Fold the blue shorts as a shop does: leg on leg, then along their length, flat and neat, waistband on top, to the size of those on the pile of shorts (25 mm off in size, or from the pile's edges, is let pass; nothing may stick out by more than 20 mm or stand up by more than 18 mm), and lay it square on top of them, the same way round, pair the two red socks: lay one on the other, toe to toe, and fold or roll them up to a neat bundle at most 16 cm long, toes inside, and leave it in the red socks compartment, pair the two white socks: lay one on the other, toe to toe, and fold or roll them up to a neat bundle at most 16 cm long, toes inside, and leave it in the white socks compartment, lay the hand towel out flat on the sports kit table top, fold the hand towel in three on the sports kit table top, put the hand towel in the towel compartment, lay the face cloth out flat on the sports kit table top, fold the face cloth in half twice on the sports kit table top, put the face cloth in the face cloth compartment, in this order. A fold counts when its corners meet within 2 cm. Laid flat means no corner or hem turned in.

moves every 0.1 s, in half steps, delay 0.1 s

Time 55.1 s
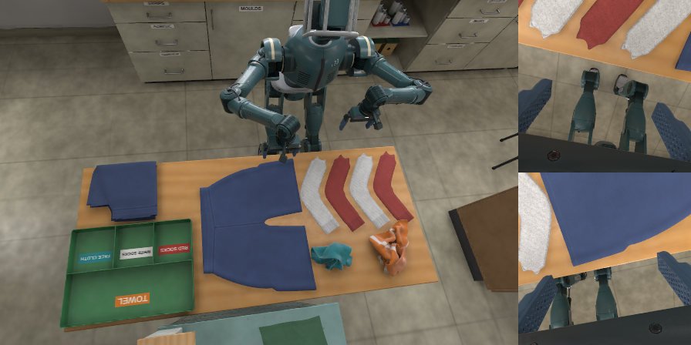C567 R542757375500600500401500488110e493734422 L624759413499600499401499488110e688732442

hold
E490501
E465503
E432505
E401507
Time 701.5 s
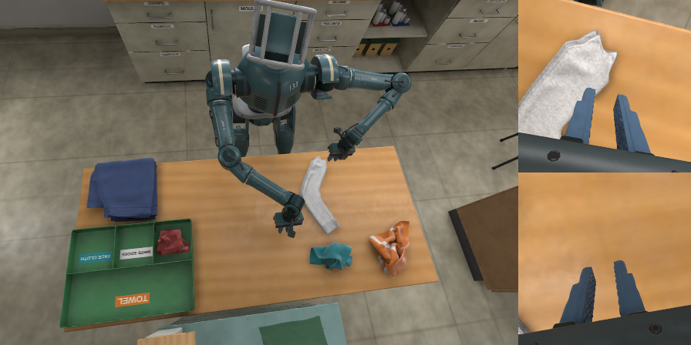C567 R551807309495596474402490483022e492748366 L615809397490599499599511512022e668734452

L510500509500496500500 B500498493
L507500505 B500499496
L505500503
hold
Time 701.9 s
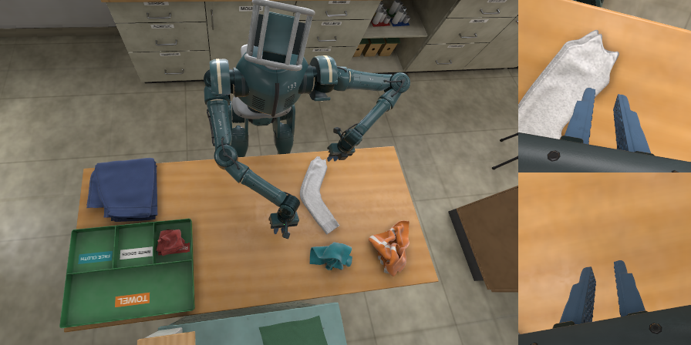C567 R546807308494596474402490485022e489748366 L615809397490599499599510512022e667734453

R500500500
hold
hold
R491498504502504500500 L496502501500508500524
R479494510502508498500 L492504499500516498500
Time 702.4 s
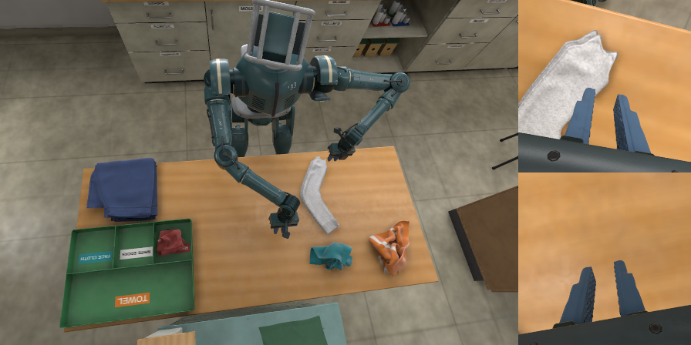C567 R547807308494596474402490485022e489748366 L615809397490599500599510512022e667734453

R472492513504510497500 L488504500499524496500
R466492514506512497500 L488504500499528496500
R466492514506514497500 L488506500498530498500
R466492516506514497500 L489508498498532498500
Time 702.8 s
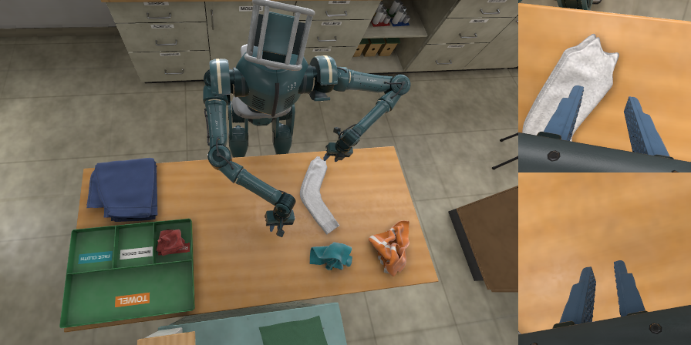C567 R541805311494597477401492492022e482748365 L613810397492600501600508496046e667734450

R467492518506514497500 L489506498499532496500
R466490516506514497500 L490506500499530496500
R464490517506514497500 L488506500498530498500
R465492519506514497500 L488506500498530498500
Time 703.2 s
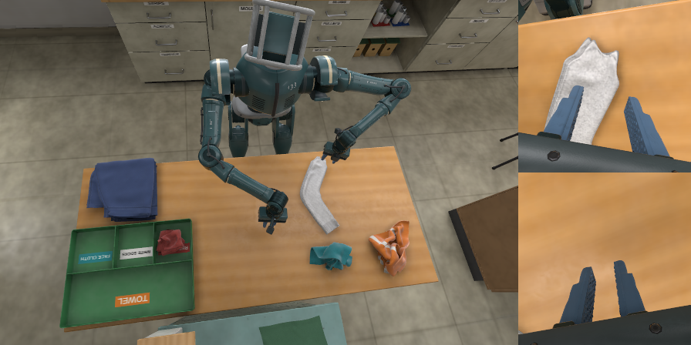C567 R535804314494598480400494501022e474748365 L611811397494600501597506476046e667735445

R465494519506514497500 L488504500499532496500
R466494516504514497500 L490504500499530496500
R466492516504514497500 L492506499497530496500
R464492517506514497500 L494508501498530498500
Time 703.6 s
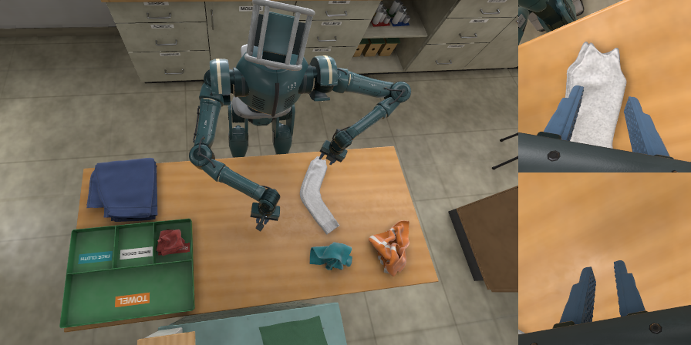C567 R527802318495599484401497512022e465748366 L608813397496600501588504452046e666735441

R464492517506512497500 L494508503500530498500
R466490516506514497500 L494506501499532496500e496496480
R468490516505514495500 L494506501499532496500
R468492516505514495500 L496506501497530496500
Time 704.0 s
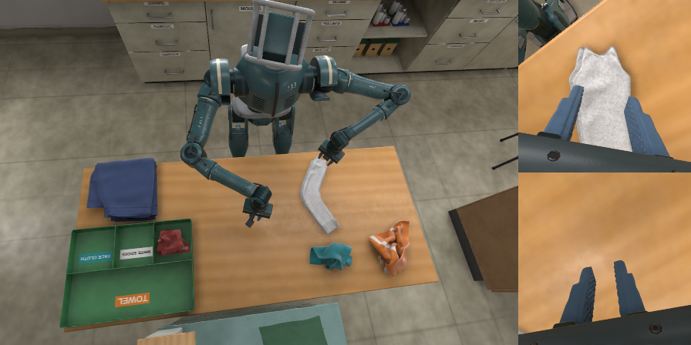C567 R519800321496599488403499522022e458748367 L607814397499600501575502434046e665735438

R468494516506512497500 L496506501498530498500
R468494516506512499500 L498506500500530498500
R470494514504510499500 L498506500500530498500
R472494513502510500500 L498506502498530500500
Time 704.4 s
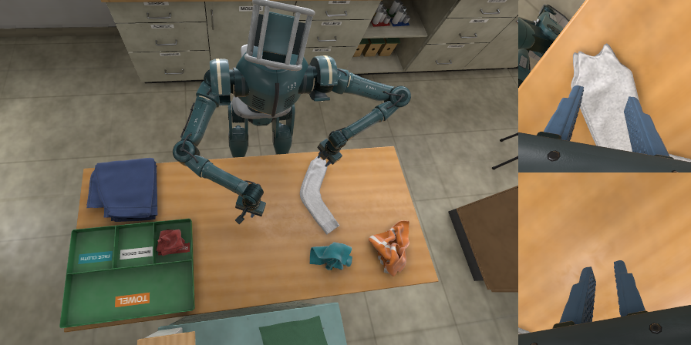C567 R513798325498600492405500531022e451748369 L606815397501600500558499418046e665735436

R472494515502510498500 L499504504498532500500
R473494517502508498500 L499504504500532500500
R472494515504508499500 L498504502500530500500
R474492515504508499500 L498504502500530500500
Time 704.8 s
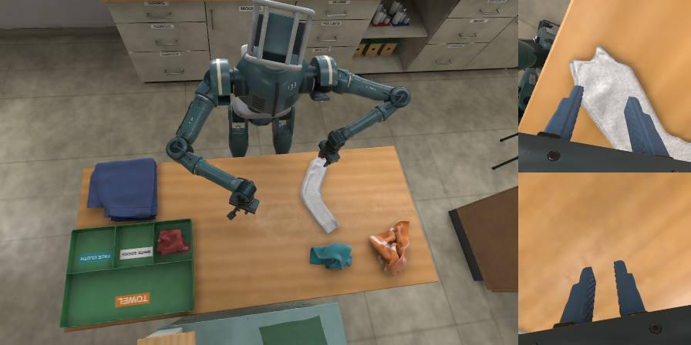C567 R508797328498600493407501537022e444748372 L606816398501600499540498408046e665735436

R475492517502510500500 L499502504498532500500e500492498
R475494517502510500500 L497502507498530500500
R475494517504510499500 L497504507498530500500
R475494517504508499500 L499506506500530500500
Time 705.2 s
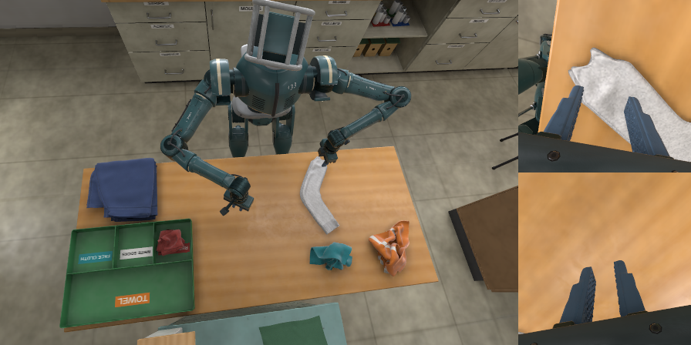C567 R501795331498600495410501544022e439747374 L605817399500600498516498401046e665735436

R473494517502508500500 L501506506500530500500
R471494517502508498500 L499508506500530500500
R471494517504508497500 L499508508498532500500
R468496516504510499500 L499510508498532500500
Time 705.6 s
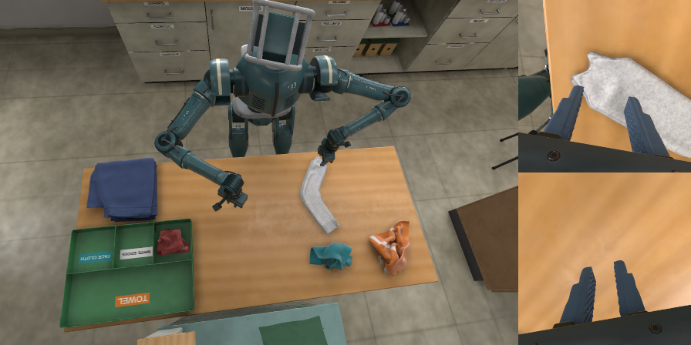C567 R496794335499600497413501549022e433747378 L605819400500600497493497400046e665735436

R467498518502510500500 L499512508498530500500e499512508
R465500521502508500500 L497512509498530498500e501510504
R465500521502508500500 L498510513498526500500e499508508
R465502519502510500500 L498512513496520501500
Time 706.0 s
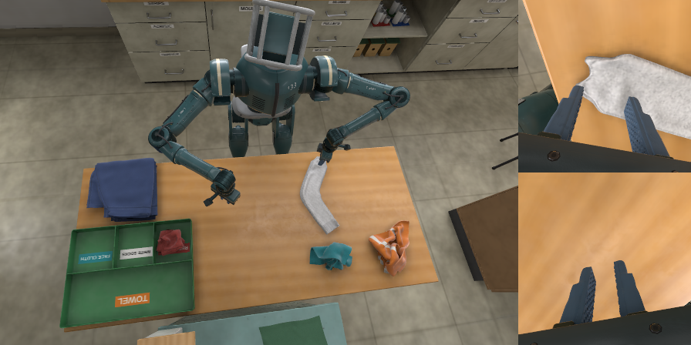C567 R489793339500600499417500555022e427746382 L604821402499600496470496405046e665737438

R466502516502510500500 L501516516492510503500
R472498513502508500500 L502518520489504504500
R485498509500506500500 L502514514492500503500
R494500503 L501506506
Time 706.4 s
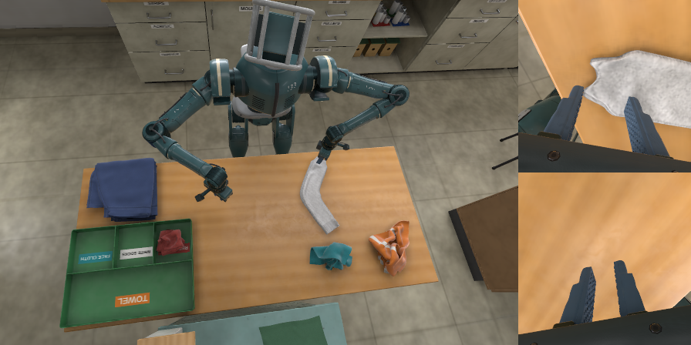C567 R482793342500600500421500561022e422746387 L604824405497600491461490408046e666738443

hold
hold
L500504498498500500500
L498508498
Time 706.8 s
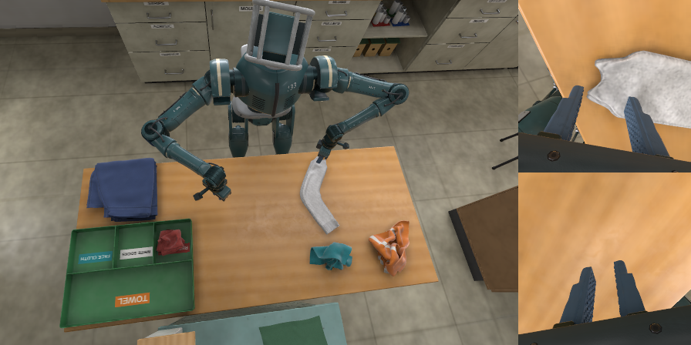C567 R481793343500600500421500562022e421746388 L604825406496599490462489408046e666738444

L498512498496500501500
L498514498
L498514498496500503500
L498510498e499510506
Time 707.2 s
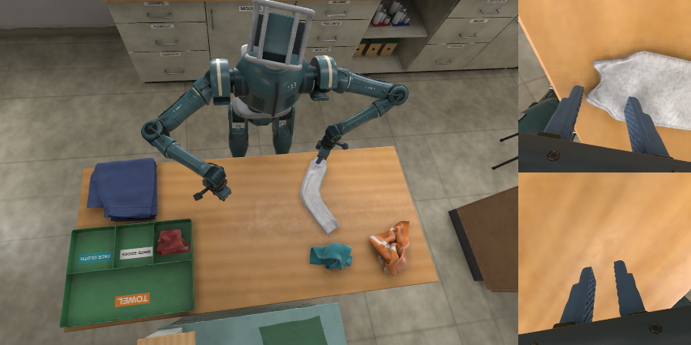C567 R481793343500600500421500562022e421746388 L604827406496599488462487408046e666739443

L500506500
hold
R500500500
hold
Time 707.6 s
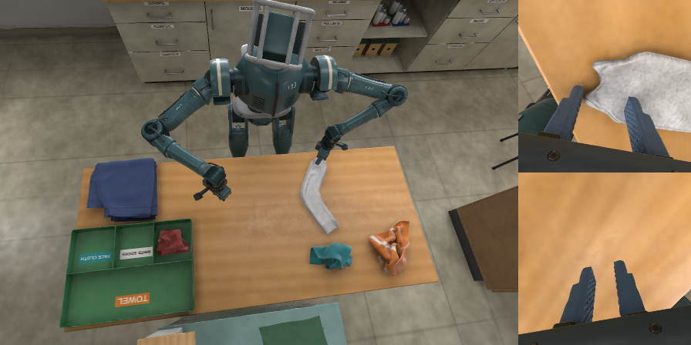C567 R481793343500600500421500562022e421746388 L604829405495599487462486409046e666740444

hold
L500502500
L500504498
L500506498
L502506498
hold
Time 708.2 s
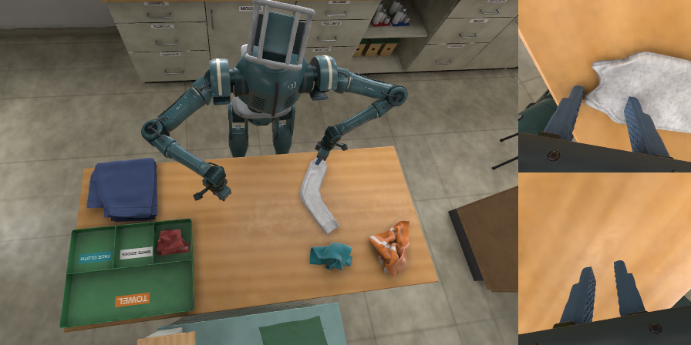C567 R481793343500600500421500562022e421745388 L604829405495599487462486409046e666740444

hold
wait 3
L499506496498500500490
L499504492498500500490
L496504491498500500490
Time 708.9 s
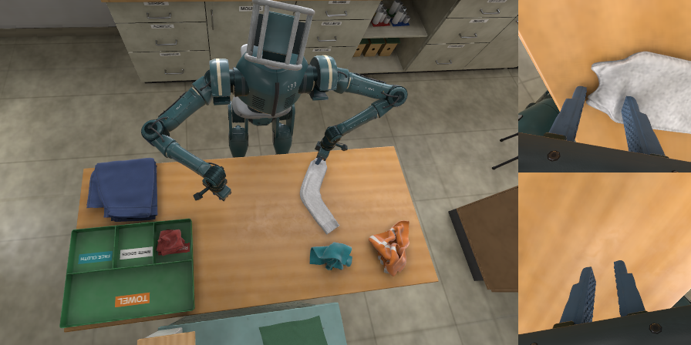C567 R481793343500600500421500562022e421746388 L603829405495599487462486409037e666740443

L496504489498500498490
L496502489498500500490
L496502489500498500490
L496502489500498500490
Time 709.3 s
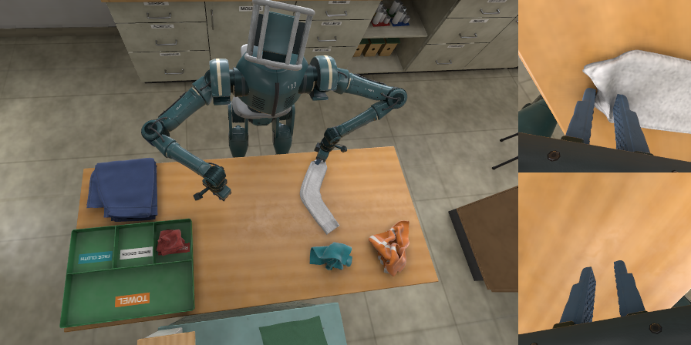C567 R481793343500600500421500562022e421746388 L603829403495599486462485409018e666741441

L496504489500500500492
L498504490500500500494
hold
L500504498
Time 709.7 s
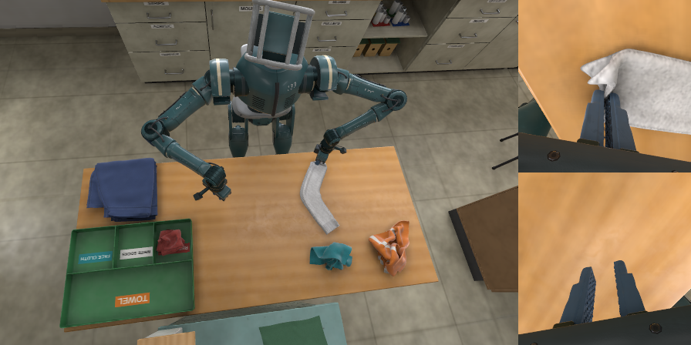C567 R481793343500600500421500562022e421745388 L602829401495599486462485408004e665741439

hold
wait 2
L500492498504500499500
L499482496506500497500
L497470492509502496500
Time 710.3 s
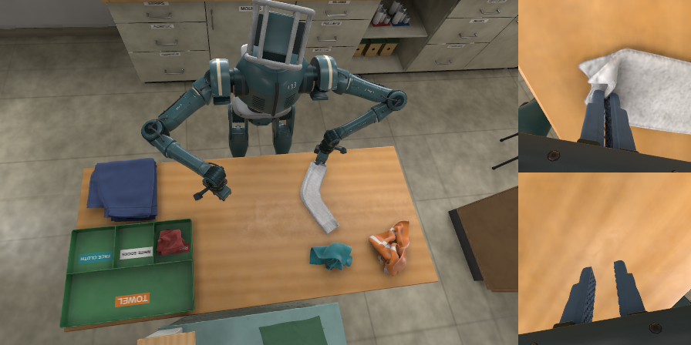C567 R481793343500600500421500562022e421746388 L602829401495599487463486408004e665741438

L494462491513502496500
L491462483515500493500
L490468479513500494500
L490476479511500496500
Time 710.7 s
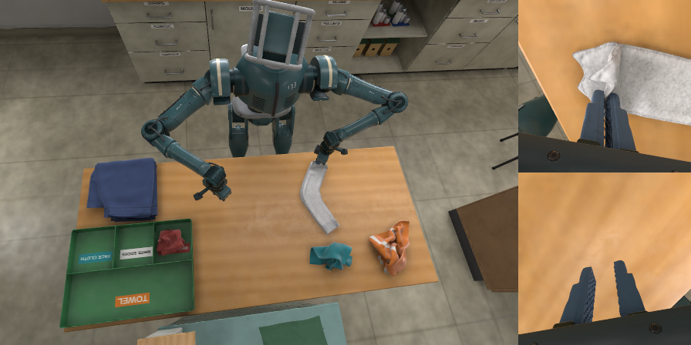C567 R481793343500600500421500562022e421746388 L601822398499600496462496408004e664739433

L493482483509500496500
L496490489
hold
hold
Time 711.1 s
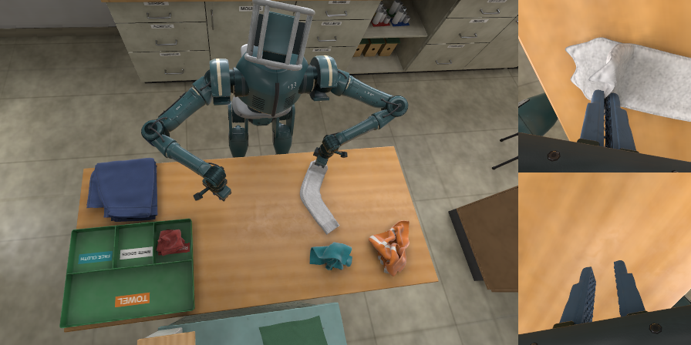C567 R481793343500600500421500562022e421745388 L599817395502600502461503408004e662738426

hold
L495494493504500499500
L491486481509500496500
L490480469513500494500
L489482461515498493500
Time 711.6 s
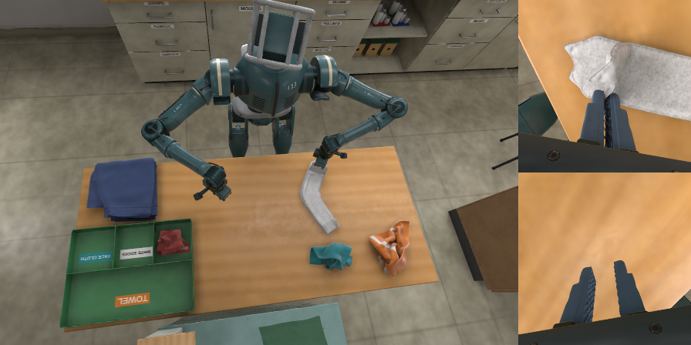C567 R481793343500600500421500562022e421746388 L598816393503600505461506408004e660737423

L484490458517498493500
L482498456517500493500e460492434
L480504457517500493500
L480506459517500493500
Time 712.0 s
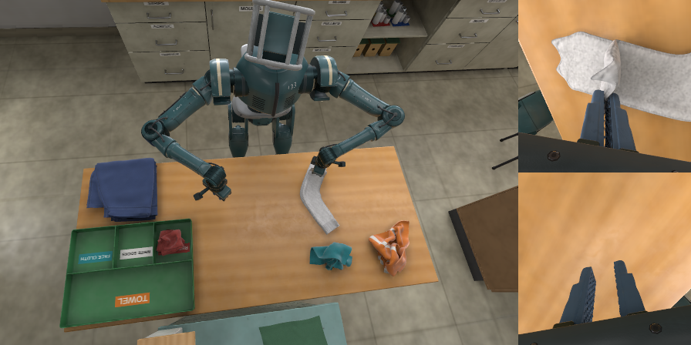C567 R481793343500600500421500562022e421746388 L595814384508598517463519409004e653736410

L483510460517500493500
L487518464517500493500
L488524468517500495500
L487528472515500495500
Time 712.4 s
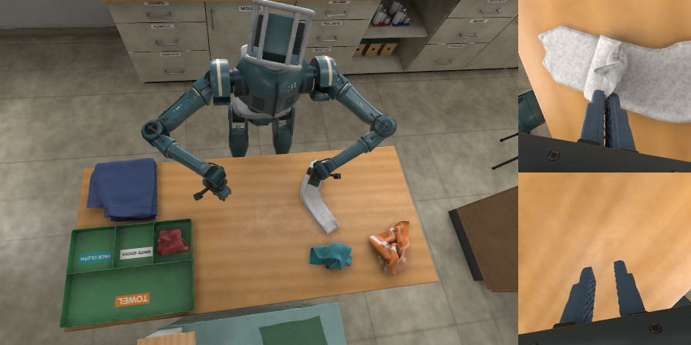C567 R481793343500600500421500562022e421746388 L591816376513595530464532412004e643738399

L488528476513500494500
L488526480511500494500
L491524485509500496500
L496520489508500497500
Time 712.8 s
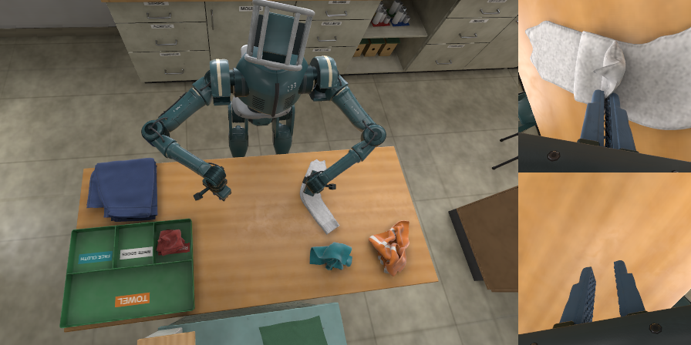C567 R481793343500600500421500562022e421746388 L589822371517590540466543416004e634742392

L499512494
hold
hold
L500500500500500500526
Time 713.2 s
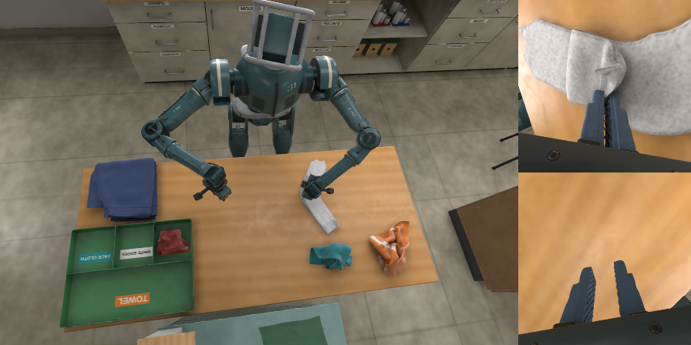C567 R481793343500600500421500562022e421746388 L588825369518589543467547418004e631745390

hold
hold
hold
hold
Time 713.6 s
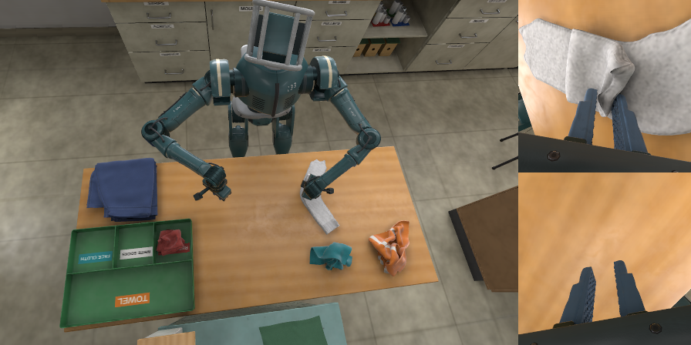C567 R481793343500600500421500562022e421746388 L588825369518589543467547418023e631745390

hold
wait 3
L496486487
L491472475498500500500
L491452481491502504500
